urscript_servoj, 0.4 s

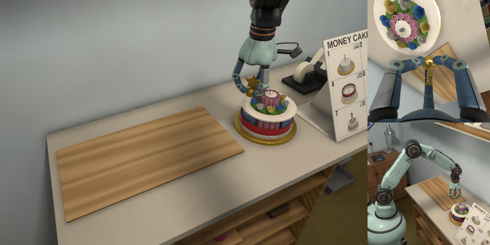R joints 35 27 97 7 50 -136, 414 -292 165, 1 0 -100, -13 99 0, 22, tips 0 -18 146, 17 9 146, -17 10 146. Torso joints 274. Base. Camera 70 250 552, 59 -50 -63, -66 -75 -3
servoj([0.6113, 0.4683, 1.6896, 0.1190, 0.8658, -2.3812])
rq_move(216)
set_thumb([0.000, -0.018, 0.146])
set_index([0.017, 0.009, 0.146])
set_middle([-0.017, 0.010, 0.146])
set_torso([0.274])
set_base([0.000, 0.000, 0.0000])

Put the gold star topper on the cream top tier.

servoj([0.7442, 0.5249, 1.5205, 0.1173, 0.9877, -2.7944])
rq_move(242)
set_thumb([0.000, -0.007, 0.141])
set_index([0.003, 0.002, 0.139])
set_middle([-0.003, 0.001, 0.138])
